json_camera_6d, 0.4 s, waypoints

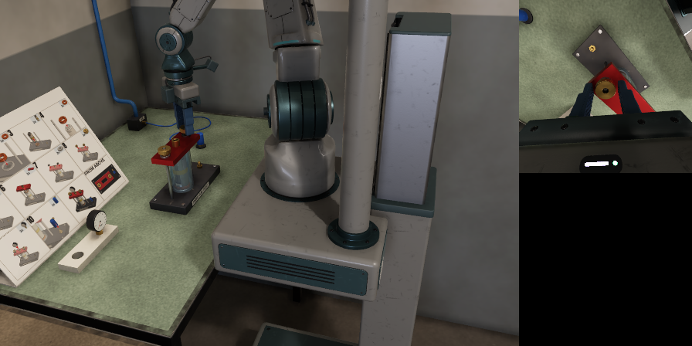R -187 -116 1213, 3 86 50, 56 40 -72, 37. Base. Camera 671, -5 -86 -50
{"arm": {"position": [-0.187, -0.116, 1.213], "rotation": [0.826, -0.307, 0.474, 0.564, 0.401, -0.722], "gripper": 0.037}, "base": [0.000, 0.000, 0.000]}

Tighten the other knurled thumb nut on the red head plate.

{"arm": {"position": [-0.185, -0.116, 1.215], "rotation": [0.745, -0.356, 0.564, 0.666, 0.357, -0.655], "gripper": 0.037}, "base": [0.000, 0.000, 0.000]}
